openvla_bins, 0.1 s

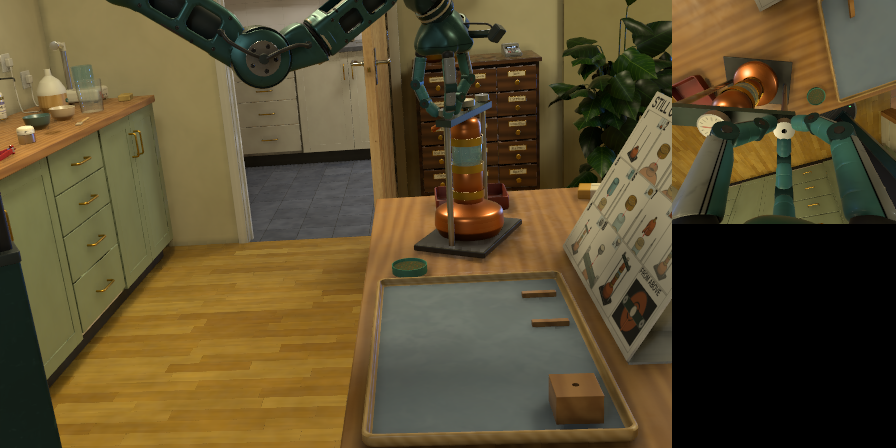R 186 -196 1301, 9 95 31, -84 24 -49, 20, tips 0 -18 152, 16 9 152, -16 9 152. Base. Camera 484, -9 -95 -30

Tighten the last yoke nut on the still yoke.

128 128 128 128 128 128 9 128 128 128 128 128 128 128 128 128 128 128 128
